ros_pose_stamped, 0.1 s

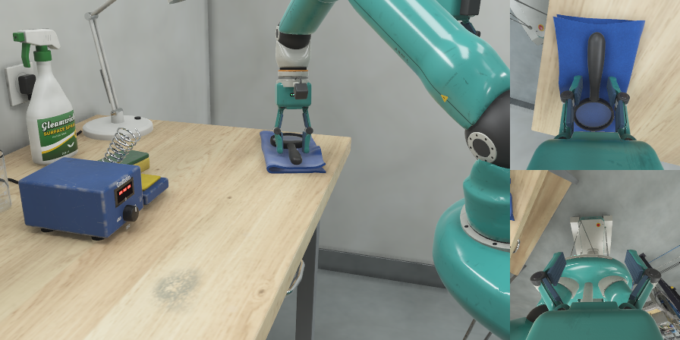R 407 -51 1086, 0 0 -100, 0 -100 0, 96. L 534 242 907, -16 7 -98, 42 91 0, 42. Camera -407 833 1270, 83 -44 -35, -47 -88 0
right_pose: {position: {x: 0.4074, y: -0.0509, z: 1.0865}, orientation: {x: 1.000, y: 0.000, z: -0.001, w: 0.000}}
right_gripper: {position: 0.0960}
left_pose: {position: {x: 0.5338, y: 0.2417, z: 0.9070}, orientation: {x: -0.213, y: -0.973, z: -0.019, w: 0.086}}
left_gripper: {position: 0.0421}

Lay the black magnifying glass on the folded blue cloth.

right_pose: {position: {x: 0.4074, y: -0.0510, z: 1.0865}, orientation: {x: 1.000, y: 0.000, z: 0.000, w: 0.000}}
left_pose: {position: {x: 0.5353, y: 0.2412, z: 0.9226}, orientation: {x: -0.214, y: -0.973, z: -0.019, w: 0.086}}
